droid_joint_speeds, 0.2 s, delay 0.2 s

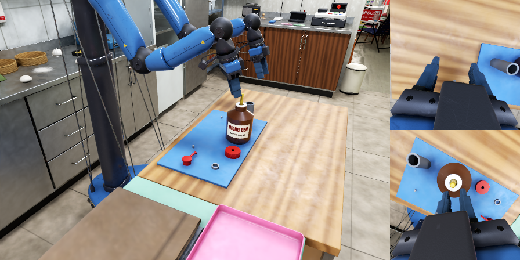R joints 1 24 96 7 -105 -28, 616 -201 205, 27 11 -96, 48 -87 3, 21. L joints -10 31 80 0 -91 0, 678 111 183, 34 -6 -94, -18 -98 0, 60. Torso joints 801. Base. Camera 764 -1118 578, -27 82 -50, 95 32 1

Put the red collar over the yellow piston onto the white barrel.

[0.19, 0.00, -0.53, -0.10, 0.25, -0.81, 0.36, 0.01, 0.01, -0.03, 0.00, 0.01, 0.00, 0.36, 0.000, 0.000, 0.000, 0.00]
